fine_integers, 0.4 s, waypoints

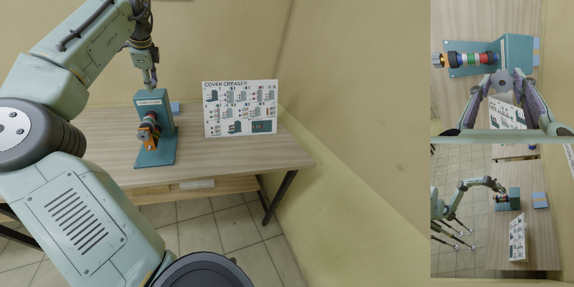R 853 114 328, 45 13 -88, 89 -11 44, 42. Base. Head -12 40. Camera 240 -17 505, 75 -15 -64, -20 -98 0
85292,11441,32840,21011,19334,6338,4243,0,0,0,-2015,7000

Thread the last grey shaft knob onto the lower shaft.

85257,11414,32923,21008,19341,6351,3049,-8558,2423,170,-2007,6999
